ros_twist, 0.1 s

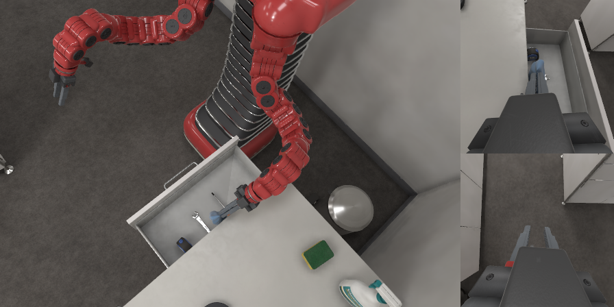R 727 -222 297, 50 -4 -87, -8 -100 0, 29. L 532 455 210, 67 -17 -72, -1 -98 22, 3. Camera 739 561 1395, -29 -21 -93, -75 66 9

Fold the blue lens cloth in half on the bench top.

right_twist: {linear: {x: 0.000, y: 0.000, z: 0.000}, angular: {x: 0.00, y: 0.00, z: 0.00}}
right_gripper: {position: 0.029}
left_twist: {linear: {x: 0.001, y: 0.090, z: -0.009}, angular: {x: -0.40, y: -0.02, z: -0.03}}
left_gripper: {position: 0.004}
